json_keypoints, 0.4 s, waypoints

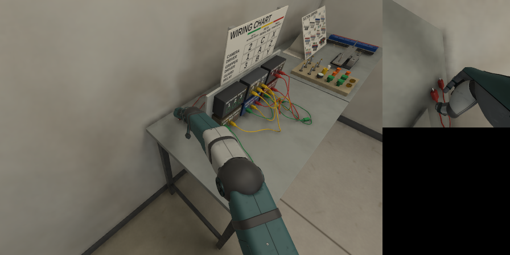R 364 767 37, 59 21 -78, -33 94 0, 16, tips 15 25 124, 15 69 125, 7 43 74. Base. Head 53 49. Camera -12 236 698, 40 52 -75, 79 -61 0
{"arm": {"points": [293.2, 741.7, 129.9, 370.3, 749.9, 36.6, 358.4, 783.7, 36.6], "thumb": [15.1, 25.0, 123.8], "index": [15.2, 68.7, 125.2], "middle": [6.7, 43.0, 74.2]}, "base": [0.0, 0.0, 0.000], "head": [0.918, 0.849]}

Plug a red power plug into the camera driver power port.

{"arm": {"points": [293.6, 745.6, 108.8, 370.2, 753.2, 15.0, 358.3, 786.9, 14.8], "thumb": [15.0, 24.9, 123.8], "index": [15.1, 68.0, 124.9], "middle": [6.6, 43.1, 74.4]}, "base": [0.1, 0.0, 0.000]}
